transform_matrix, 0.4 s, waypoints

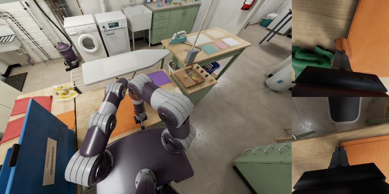R 289 -63 828, 0 0 -100, -12 99 0, 4. L 543 -71 843, 6 -4 -100, -12 99 -5, 4. Base. Camera 11 -21 1638, 53 -16 -83, -29 -96 0
right matrix: -0.992 -0.125 0.000 0.289 -0.125 0.992 0.004 -0.063 0.000 0.004 -1.000 0.828; gripper: 0.004
left matrix: -0.991 -0.123 0.055 0.543 -0.125 0.991 -0.040 -0.071 -0.050 -0.047 -0.998 0.843; gripper: 0.004
base: 0.000 0.000 0.000

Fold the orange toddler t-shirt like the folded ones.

right matrix: -0.992 -0.124 0.000 0.294 -0.124 0.992 -0.001 -0.096 0.000 -0.001 -1.000 0.829; gripper: 0.002
left matrix: -0.989 -0.119 0.090 0.546 -0.126 0.989 -0.072 -0.101 -0.080 -0.083 -0.993 0.846; gripper: 0.003
